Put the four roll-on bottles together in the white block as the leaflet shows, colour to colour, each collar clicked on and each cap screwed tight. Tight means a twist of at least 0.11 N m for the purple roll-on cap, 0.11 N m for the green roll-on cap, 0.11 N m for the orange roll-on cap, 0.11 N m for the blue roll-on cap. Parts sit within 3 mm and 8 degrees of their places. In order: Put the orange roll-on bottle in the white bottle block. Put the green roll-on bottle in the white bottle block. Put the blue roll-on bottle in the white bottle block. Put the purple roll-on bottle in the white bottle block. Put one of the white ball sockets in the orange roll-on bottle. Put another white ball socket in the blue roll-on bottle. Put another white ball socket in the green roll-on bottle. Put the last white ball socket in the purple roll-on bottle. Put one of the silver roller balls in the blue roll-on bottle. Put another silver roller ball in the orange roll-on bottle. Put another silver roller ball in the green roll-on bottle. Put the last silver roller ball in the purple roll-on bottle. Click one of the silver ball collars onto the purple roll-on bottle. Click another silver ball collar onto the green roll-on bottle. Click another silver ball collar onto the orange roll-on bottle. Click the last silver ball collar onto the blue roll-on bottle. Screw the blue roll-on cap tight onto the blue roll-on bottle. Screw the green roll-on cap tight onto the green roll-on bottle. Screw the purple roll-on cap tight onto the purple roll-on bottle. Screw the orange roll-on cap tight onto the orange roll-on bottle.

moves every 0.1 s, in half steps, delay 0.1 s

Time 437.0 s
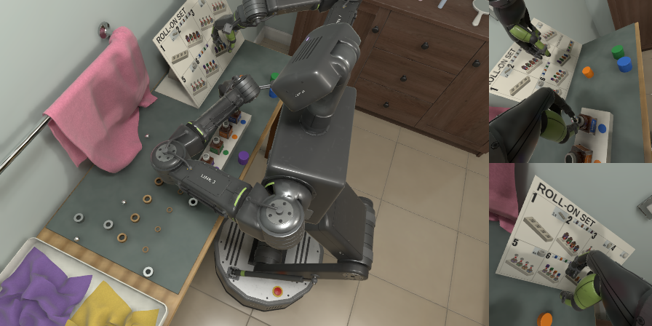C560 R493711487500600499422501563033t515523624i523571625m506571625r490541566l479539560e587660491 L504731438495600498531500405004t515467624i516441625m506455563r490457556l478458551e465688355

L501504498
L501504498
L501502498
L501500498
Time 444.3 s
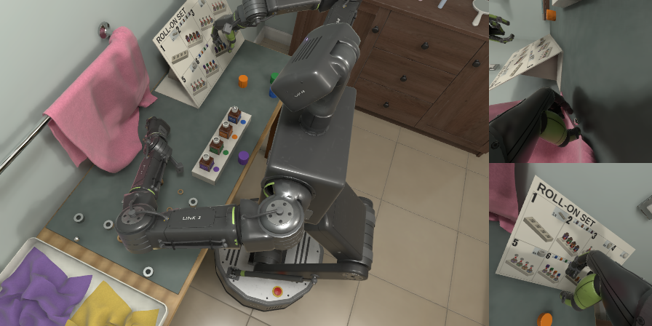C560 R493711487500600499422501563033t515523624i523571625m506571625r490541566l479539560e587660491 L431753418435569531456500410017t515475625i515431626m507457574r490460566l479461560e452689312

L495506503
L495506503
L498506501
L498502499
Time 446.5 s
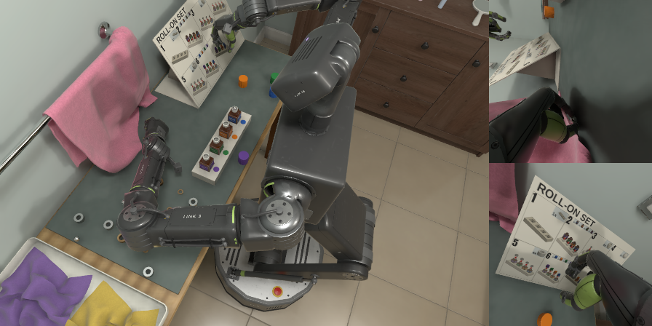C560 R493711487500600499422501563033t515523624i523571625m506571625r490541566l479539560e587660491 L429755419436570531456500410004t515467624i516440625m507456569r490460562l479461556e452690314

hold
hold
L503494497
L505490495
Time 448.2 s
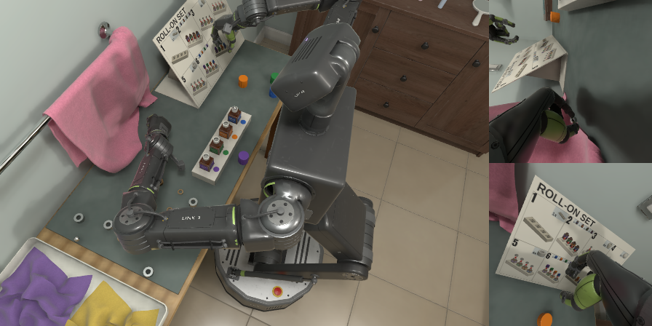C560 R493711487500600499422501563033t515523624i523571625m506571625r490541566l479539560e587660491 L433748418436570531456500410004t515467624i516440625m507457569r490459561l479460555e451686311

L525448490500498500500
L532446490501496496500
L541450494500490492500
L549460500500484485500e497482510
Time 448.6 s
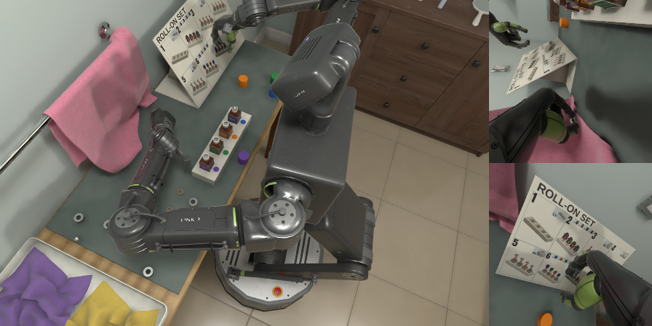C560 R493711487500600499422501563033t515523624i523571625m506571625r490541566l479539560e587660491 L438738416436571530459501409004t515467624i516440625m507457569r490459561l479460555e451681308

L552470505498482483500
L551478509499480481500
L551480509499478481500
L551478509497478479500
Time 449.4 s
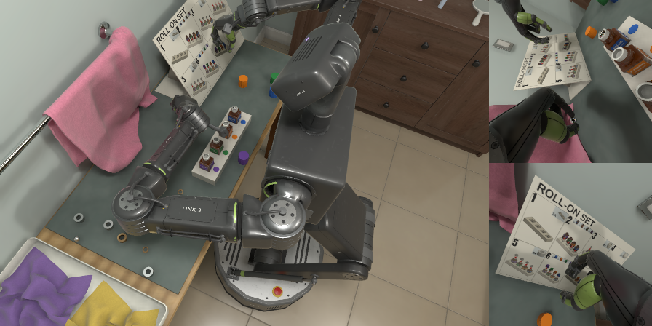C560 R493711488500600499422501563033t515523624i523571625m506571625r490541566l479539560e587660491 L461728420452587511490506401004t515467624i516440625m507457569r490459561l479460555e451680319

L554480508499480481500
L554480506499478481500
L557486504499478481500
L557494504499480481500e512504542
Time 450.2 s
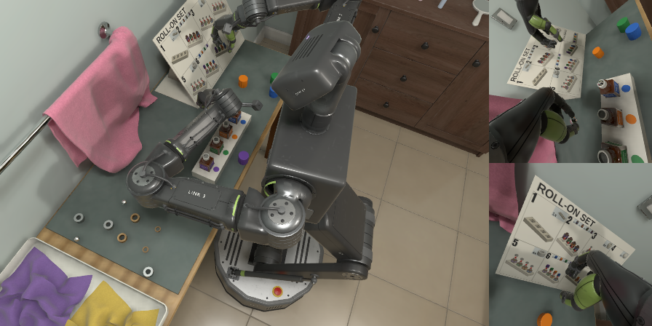C560 R493711487500600499422501563033t515523624i523571625m506571625r490541566l479539560e587659491 L486726422477597498521503402004t515467624i516440625m507457569r490459561l479460555e455683337

L554510500499486487500
L546512499499488489500
L527512499
L513512497
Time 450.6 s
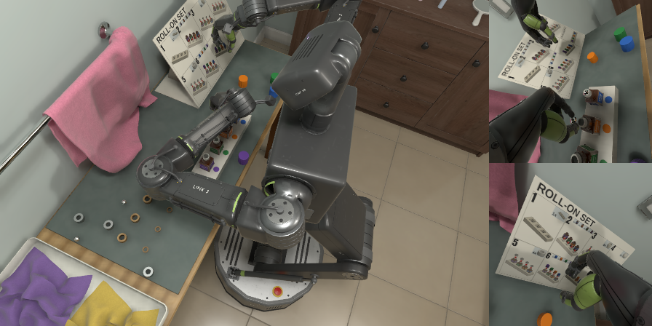C560 R493711488500600499422501563033t515523624i523571625m506571625r490541566l479539560e587659491 L497729423486599495531500405004t515467624i515440626m507457569r490459561l479460555e459687344

hold
hold
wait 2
L501500498
L501502498e498496501
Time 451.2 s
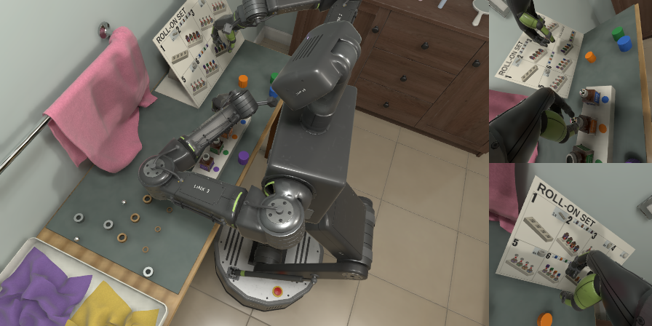C560 R493711487500600499422500563033t515523624i523571625m506571625r490541566l479539560e587659491 L498730422486599495531500405004t515467624i515440626m507457569r490459561l479460555e459689345

hold
L499502498
L501502498
L501504496
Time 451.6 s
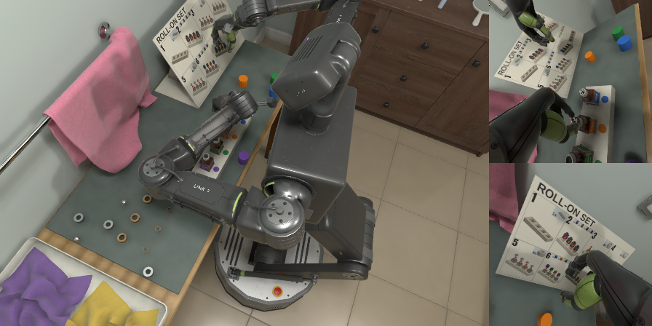C560 R493711487500600499422501563033t515523624i523571625m506571625r490541566l479539560e587660491 L498731422486599495531500405004t515467624i515440626m507457569r490459561l479460555e459688345

L501504496
L499504496
L499502498
hold
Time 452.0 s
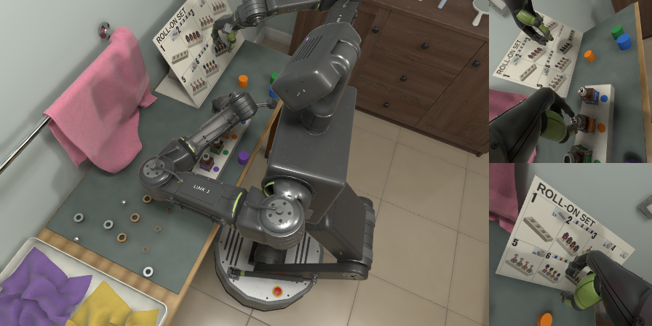C560 R493711487500600499422500563033t515523624i523571625m506571625r490541566l479539560e587660491 L497732422486599495531500405004t515467624i515440626m507457569r490459561l479460555e459689344

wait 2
L501500498t500498499i500502499
Lt499500500i500501500
L501498498t500502500i500498500
Lt500504500i499496500
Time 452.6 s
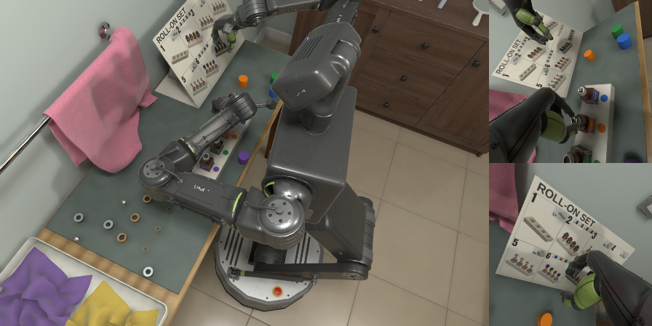C560 R493711487500600499422501563033t515523624i523571625m506571625r490541566l479539560e587660491 L497732422486599495531500405005t515468624i515440625m507457569r490459561l479460555e459689344

Lt500509500i499490500m500500501r500500501l500500501
Lm500500502r500500502l500500502
Lt500505500i500494500m500501503r500501503
Lm499501503r500501503l500500502
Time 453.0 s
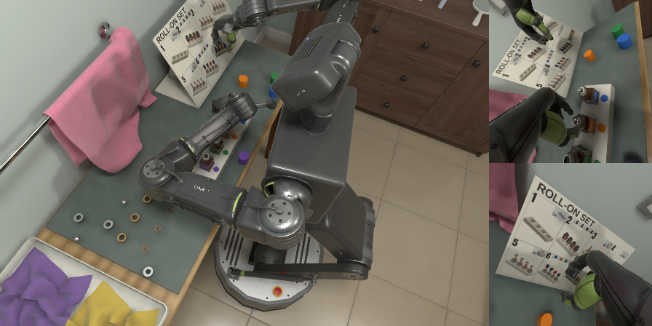C560 R493711487500600499422501563033t515523624i523571625m506571625r490541566l479539560e587660491 L497732422486599495531500405016t515475624i515431626m507457570r490459562l479460556e459689344

Lm499500502r500500502
Lm500500502r500500502
Lm500499502l500501501
hold
Li500501500
Ll501500501
L501492498
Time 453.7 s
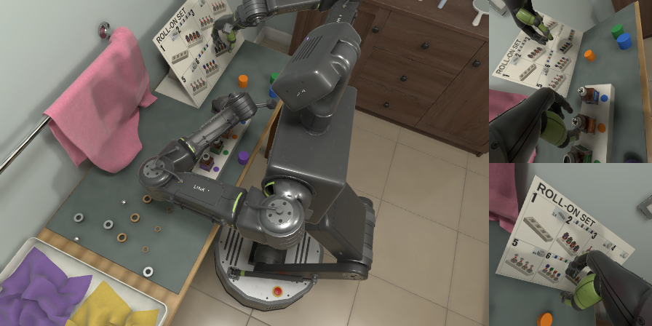C560 R493711487500600499422501563033t515523624i523571625m506571625r490541566l479539560e587660491 L497732422486599495531500405019t515477624i515430626m506457574r490460566l478461559e459689344

L499480498
L499472496
L502472494
L503480497
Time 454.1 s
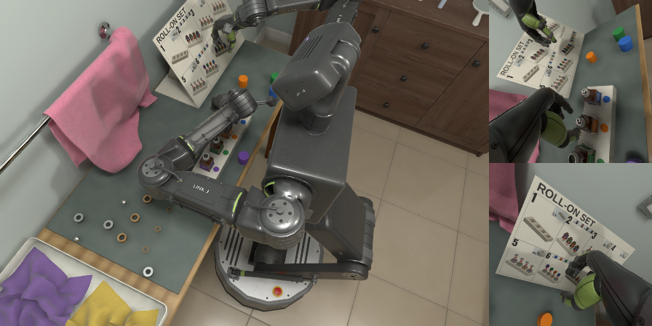C560 R493711487500600499422501563033t515523624i523571625m506571625r490541566l479539560e587660491 L497728422486599495531500405018t515477624i515430626m506457574r490460566l479461560e459687344

hold
L501496498
hold
hold
L493496496
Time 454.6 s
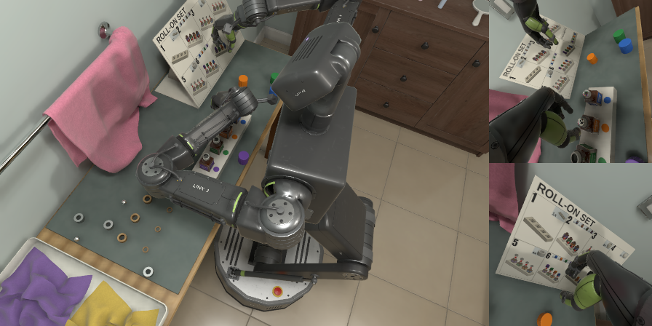C560 R493711487500600499422501563033t515523624i523571625m506571625r490541566l479539560e587660491 L497726422486599495531500405018t515477624i515430626m506457574r490460566l479461560e459686345

L481494493502502501500
L464490487502506501500
L450490479500510500500
L440490470500512500500
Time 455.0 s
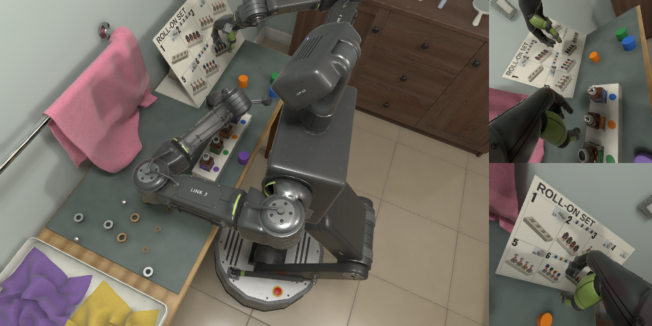C560 R493711488500600499422501563033t515523624i523571625m506571625r490541566l479539560e587660491 L492725420486599496528500404018t515477624i515430626m506457574r490460566l479461560e457686340

L437494465499514502500
L435502456501514502500e481492421
L436508450501514502500
L440510445499514502500
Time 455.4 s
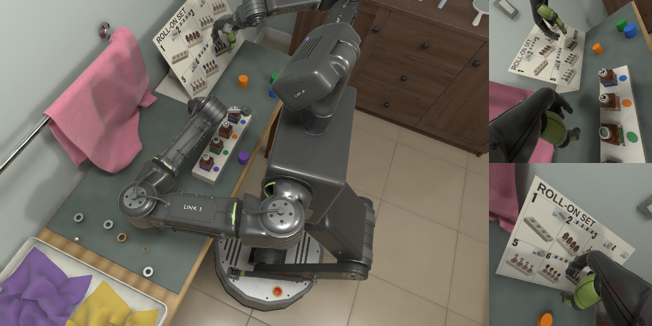C560 R493711487500600499422501563033t515523624i523571625m506571625r490541566l479539560e587660491 L478725412484599498518501402018t515477624i515430626m506457574r490460566l479461560e452684325

L444508444500514500500
L444508444500514500500
L444510444499514502500
L446512445499514502500
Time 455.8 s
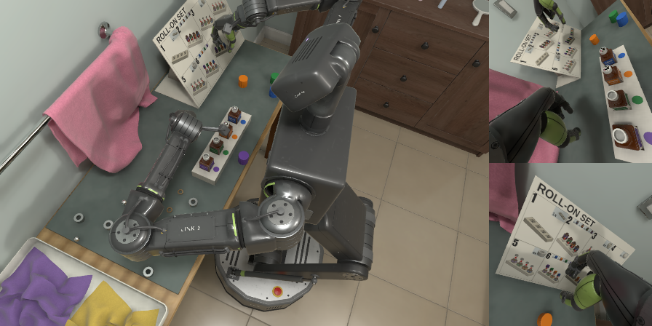C560 R493711487500600499422501563033t515523624i523571625m506571625r490541566l479539560e587660491 L465727401483599499507501400018t515477624i515430626m506457574r490460566l479461560e451684306

L446512445499514502500
L444508444501514502500
L444504444501514502500e516488438
L447506443499514502500
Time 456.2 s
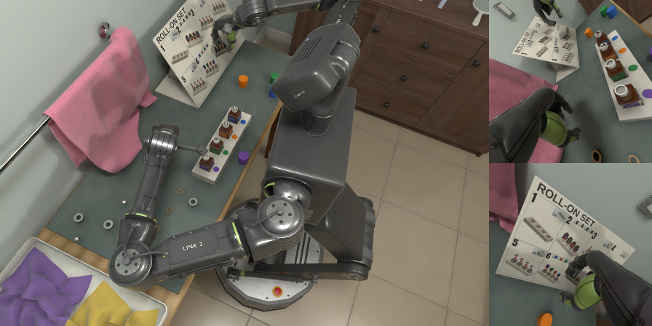C560 R493711487500600499422501563033t515523624i523571625m506571625r490541566l479539560e587660491 L453730389482598502497501400018t515477624i515430626m506457574r490460566l479461560e454684290

L447508443499514502500
L444510444500514500500
L439510447499514502500
L442508446499516502500
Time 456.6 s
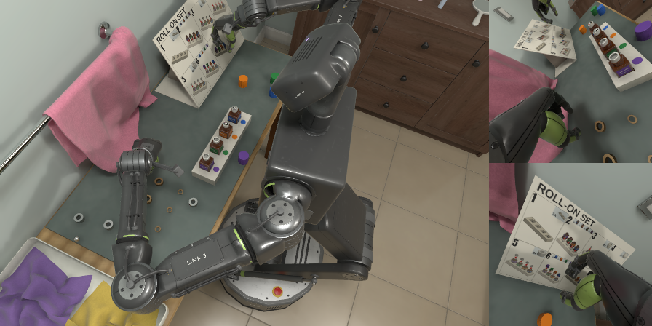C560 R493711487500600499422501563033t515523624i523571625m506571625r490541566l479539560e587660491 L440732377481598504486501401018t515477624i515430626m506457574r490460566l479461560e458683279

L445508442499516502500
L447514443499514502500
L448520445499512502500
L454534453499508502500
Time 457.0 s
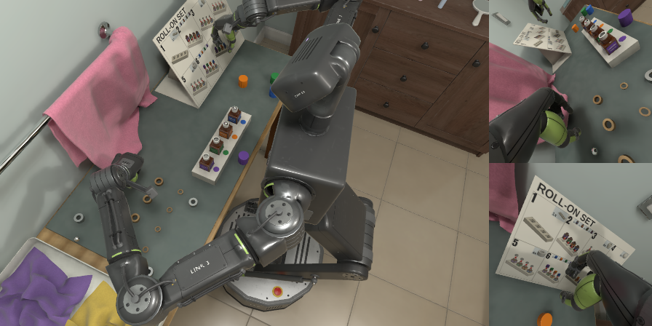C560 R493711487500600499422501563033t515523624i523571625m506571625r490541566l479539560e587660491 L428735365481598505475500403018t515477624i515430626m506457574r490460566l479461560e461684273

L462548463e505516497
L471552470500502500500
L477548476
L488534484
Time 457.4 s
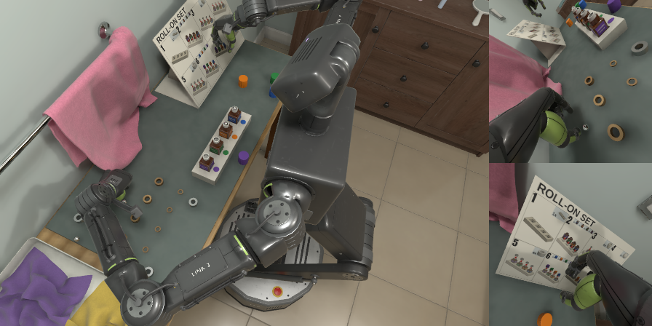C560 R493711487500600499422501563033t515523624i523571625m506571625r490541566l479539560e587660491 L420745358481598506472501404018t515477624i515430626m506457574r490460566l479461560e463688272

L494520490
hold
L501500498
hold
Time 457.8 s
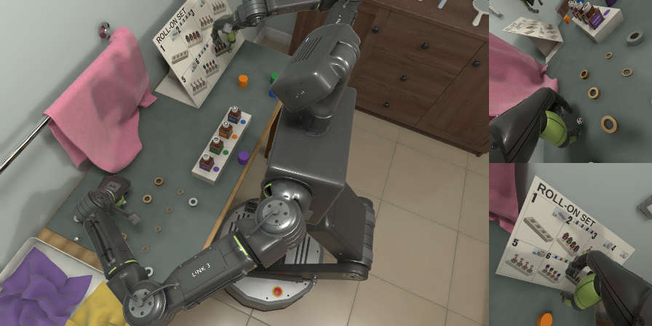C560 R493711487500600499422501563033t515523624i523571625m506571625r490541566l479539560e587660491 L419749356481598506472501404018t515477624i515430626m506457574r490460566l479461560e463691272

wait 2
L502502501
L502506501
L502510499
L502510499
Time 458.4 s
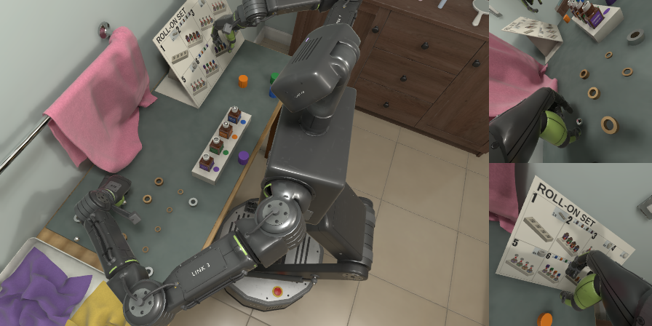C560 R493711487500600499422501563033t515523624i523571625m506571625r490541566l479539560e587660491 L419750357481598506473500404018t515477624i515430626m506457574r490460566l479461560e463691273

L502510499
L502510499
L501510498
L501508498
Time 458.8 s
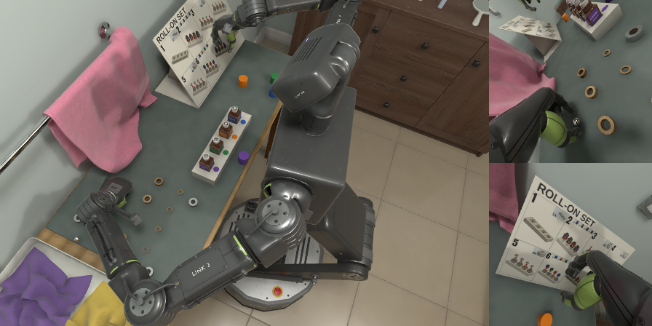C560 R493711487500600499422501563033t515523624i523571625m506571625r490541566l479539560e587660491 L419753357481598506472500404018t515477624i515430626m506457574r490460566l479461560e463692273

L501506498
L501504498
hold
hold
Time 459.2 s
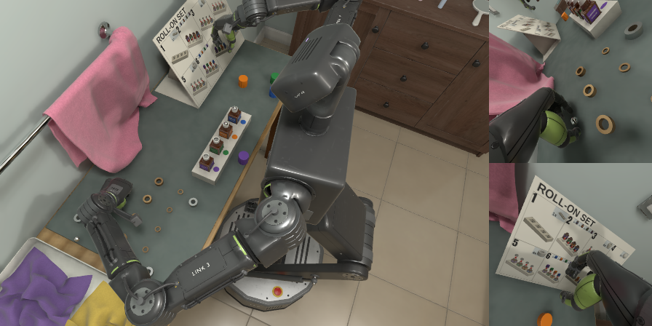C560 R493711487500600499422501563033t515523624i523571625m506571625r490541566l479539560e587660491 L419755357481598506473501404018t515477624i515430626m506457574r490460566l479461560e464693273

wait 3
L501500498
hold
hold
Lt500495500i500506500
hold
hold
Lt500496500i500508499
Lt500496500i501507499
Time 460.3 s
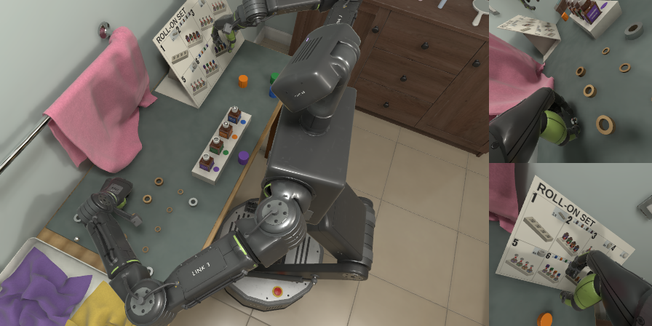C560 R493711487500600499422501563033t515523624i523571625m506571625r490541566l479539560e587660491 L419755357481598506472501404012t515472624i515433626m506457574r490460566l479461560e464693273

Lt500496500i501507499
Lt500496500i501505500
Lt500495500i500504500
Lt500495500i499499500
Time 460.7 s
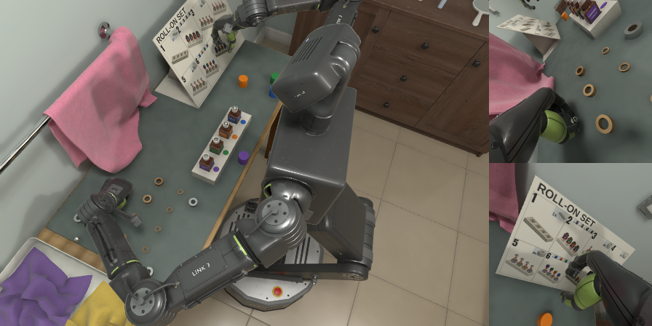C560 R493711487500600499422500563033t515523624i523571625m506571625r490541566l479539560e587660491 L419755356481598506473500404006t515469625i516440625m506457574r490460566l479461560e464693273

Lt500496499i500503499
Lt501492497i501508497m500500497r500500497l500500498
Lt501492497i502509497
Lt501490497i502509497m500500497r500500497l500500497
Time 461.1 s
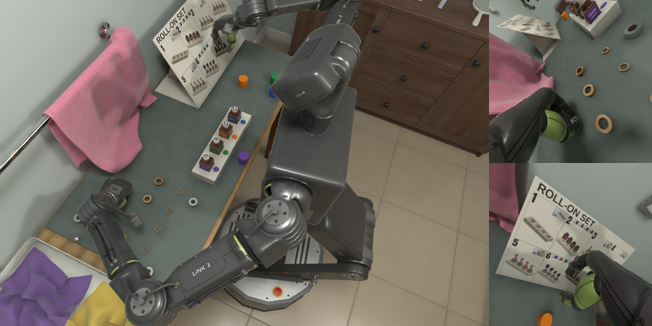C560 R493711487500600499422500563033t515523624i523571625m506571625r490541566l479539560e587660491 L419755356481598506473500404005t515468625i516441625m506456574r490460566l479461559e464693273

L502500501i501508498m500500497r500500497l501500497
Lm500500497r500500497
L502496501m500500497r500500497l500500498
L504490501m500500497r500500497l500500498
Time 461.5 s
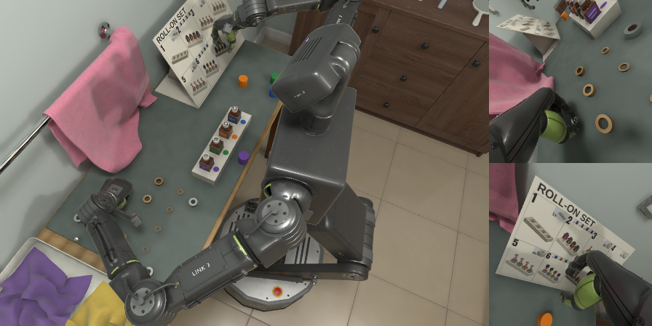C560 R493711487500600499422500563033t515523624i523571625m506571625r490541566l479539560e587660491 L419755356481598506473500404004t515468624i516442625m506456570r490460561l479460556e464693273

L506474502
L508456502m500500497r500499497l500499498
L520448511499496502500e498470491
L539454525500490500500m500500497l500499498
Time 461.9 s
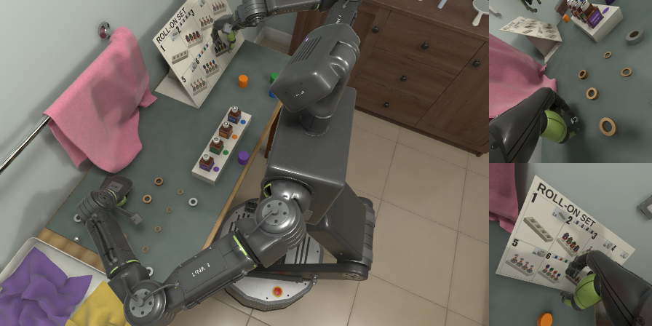C560 R493711487500600499422501563033t515523624i523571625m506571625r490541566l479539560e587660491 L420750357480598506473500404004t515468624i516442625m506456567r491460559l479460553e464691272

L551462534500488500500
L556472537501486498500m500499498r499499499l500499499
L557474542501484498500
L557476542501484498500
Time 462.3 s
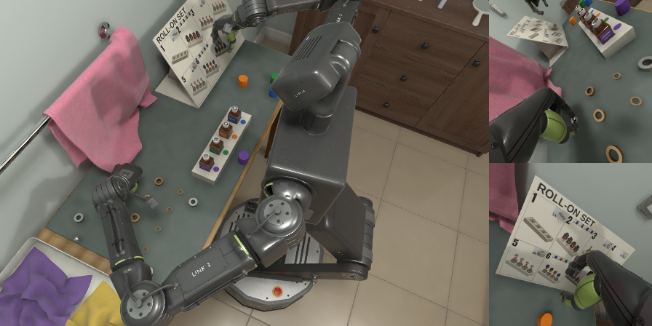C560 R493711487500600499422501563033t515523624i523571625m506571625r490541566l479539560e587659491 L429742364480598504481500402004t515468624i516442625m507456564r490459557l479459551e463687271

L558476540501486498500r500498499
L558476538501486498500
L560476538500484500500e484490523
L562476541500484500500
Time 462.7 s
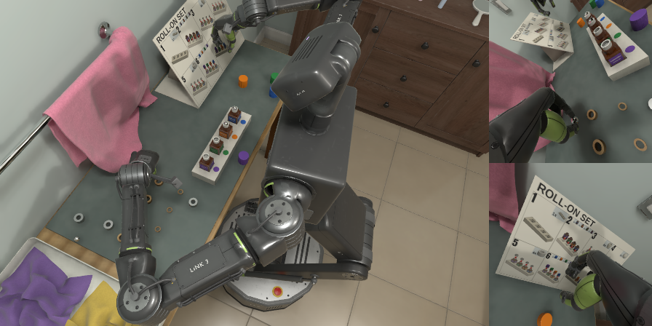C560 R493711487500600499422501563033t515523624i523571625m506571625r490541566l479539560e587659491 L442737373481598502492500400004t515468624i516442625m507455563r490457556l478458551e461685274

L563476543501484498500
L559476544501484498500
L557480544501484498500
L557482542501484498500
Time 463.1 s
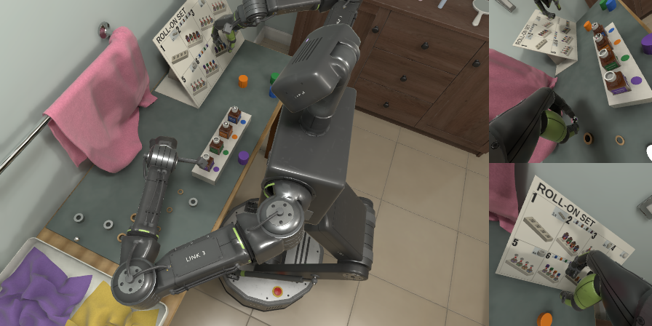C560 R493711488500600499422501563033t515523624i523571625m506571625r490541566l479539560e587660491 L455732382481598499504500400004t515468624i516442625m507455563r490457556l478458551e457685283

L559482542500484500500
L557480542500486500500
L557480542500486500500
L559484542500484500500
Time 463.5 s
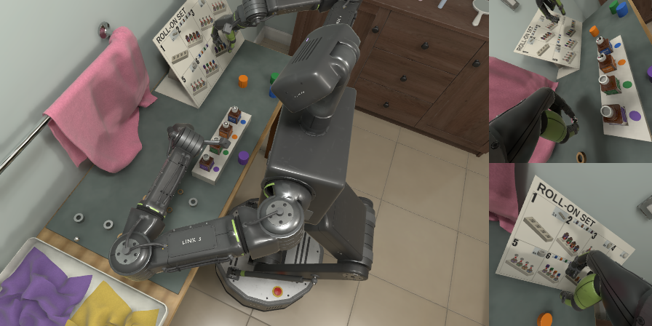C560 R493711487500600499422501563033t515523624i523571625m506571625r490541566l479539560e587660491 L467728392482598497515500401004t515468624i516442625m507455563r490457556l478458551e453686298

L562492541501486498500
L561500535501488498500
L559504528500488500500
L556508525500490500500
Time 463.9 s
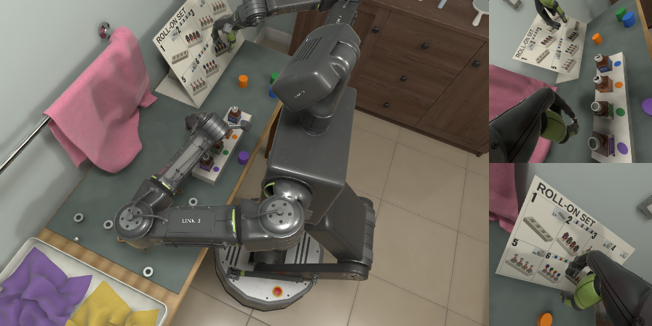C560 R493711488500600499422501563033t515523624i523571625m506571625r490541566l479539560e587661491 L480727401483598495526500403004t515468624i516442625m507455563r490457556l478458551e452687316

L542512519500494500500
L524514510
L510510503
hold
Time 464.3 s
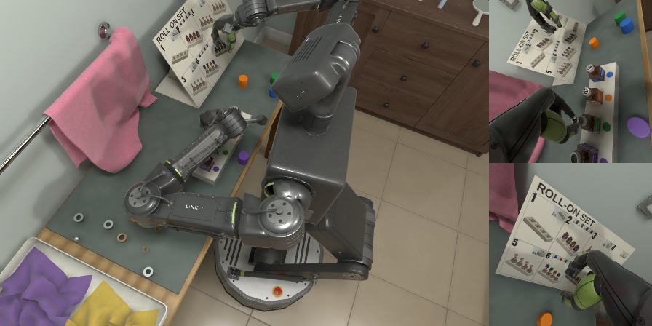C560 R493711488500600499422501563033t515523624i523571625m506571625r490541566l479539560e587661491 L489729406483598494531500405004t515468624i516442625m507455563r490457556l478458551e454690327

hold
hold
hold
L501500498
L501502496
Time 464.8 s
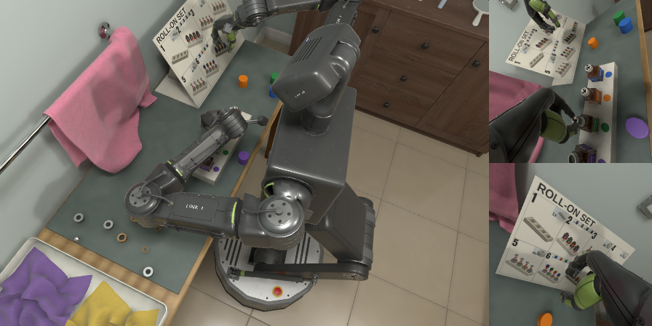C560 R493711487500600499422501563033t515523624i523571625m506571625r490541566l479539560e587661491 L489730406483598494531500405004t515468624i516442625m507455563r490457556l478458551e454690327

L503502497
L503502497
L503504497
L501504496
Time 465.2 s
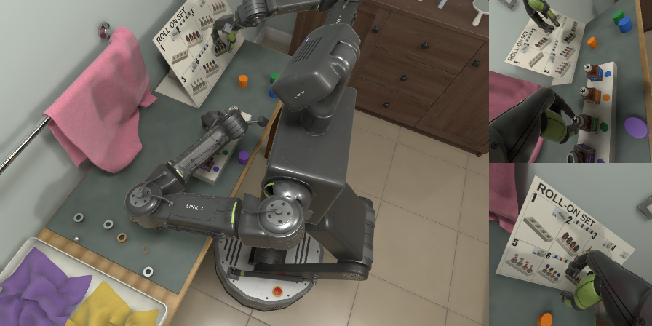C560 R493711487500600499422501563033t515523624i523571625m506571625r490541566l479539560e587661491 L489731406483598494531500405004t515468624i516442625m507455563r490457556l478458551e454691327

L501504496
L501502498
L501502498
hold
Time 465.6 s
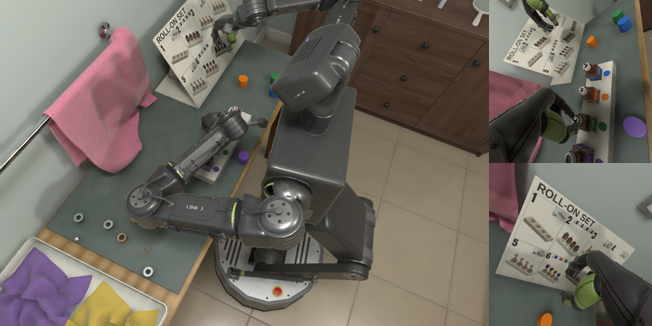C560 R493711487500600499422501563033t515523624i523571625m506571625r490541566l479539560e587661491 L490732406483598494531500405004t515468624i516442625m507455563r490457556l478458551e454692327

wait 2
Lt501495499i501504499
Lt500501500i500501500
Lt500502500i500498500
Lt500504500i499496500
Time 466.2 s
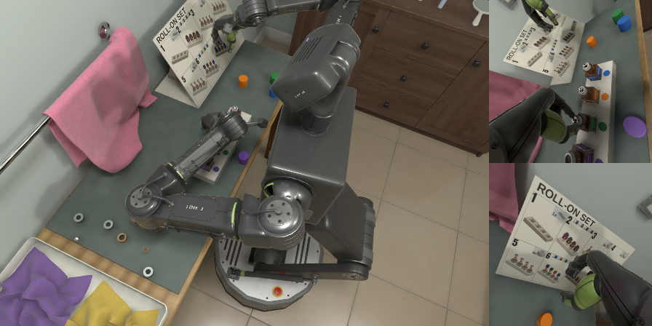C560 R493711487500600499422501563033t515523624i523571625m506571625r490541566l479539560e587661491 L490732405483598494531500405006t515469625i516441626m507455563r490457556l478458551e454692327

Lt500509500i499488500m500500502r500501502l500501501
Li499488500m500499504r500503503l500502504
Lt501504500i500493500m500500505r500502506l500501503
Lm500502508r500501504l501501505
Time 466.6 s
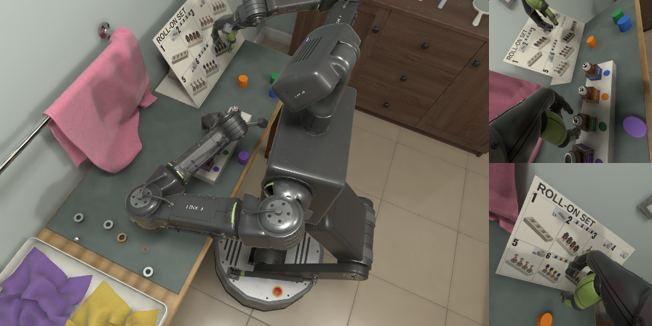C560 R493711487500600499422501563033t515523624i523571625m506571625r490541566l479539560e587661491 L490732405483598494531500405020t515477625i515430626m507455566r490459558l478460553e454692327

Lt500499500m500503505r500500503l501501504
Lm500501504r500500502l501501504
Lm500500502r500500502
Lr500500502l500500502
Lm500500502r500500502
